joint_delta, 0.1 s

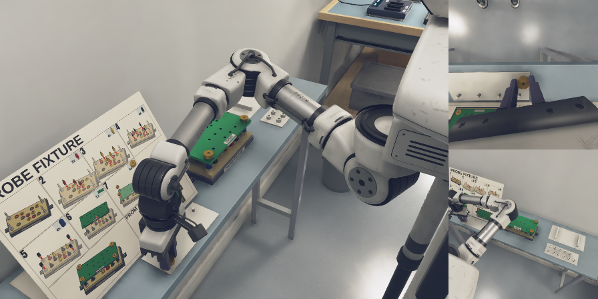R joints 23 102 -93 121 -81 82 84, 572 252 31, 0 0 -100, -22 98 0, 23. Torso joints 632. Base. Camera 209 619 710, 41 -68 -61, -86 -51 -1

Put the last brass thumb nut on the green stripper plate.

R523514525511523512493477
